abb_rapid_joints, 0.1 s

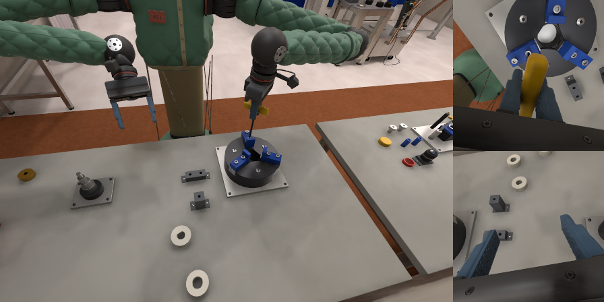R joints 94 47 -101 139 -147 74 87, 652 -70 230, 75 22 -62, 28 -96 0, 80. L joints 73 62 -66 125 -92 101 117, 622 288 224, 0 0 -100, 82 -57 0, 17. Torso joints 682. Camera 1131 113 648, -64 12 -76, 11 99 6
T_ROB_R: MoveAbsJ [94.1,46.8,-101.3,138.9,-146.9,74.4,87.2], vmax, fine, tool0;
T_ROB_R: g_MoveTo 80.2;
T_ROB_L: MoveAbsJ [72.7,61.5,-66.4,125.4,-92.4,101.2,117.4], vmax, fine, tool0;
T_ROB_L: g_MoveTo 17.3;
Set_torso [681.6];

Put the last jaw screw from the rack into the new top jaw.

T_ROB_R: MoveAbsJ [94.2,46.8,-101.2,138.9,-146.8,74.5,87.2], vmax, fine, tool0;
T_ROB_L: MoveAbsJ [72.9,61.6,-66.7,125.4,-92.3,101.0,137.8], vmax, fine, tool0;
T_ROB_L: g_MoveTo 0.0;
Set_torso [680.6];
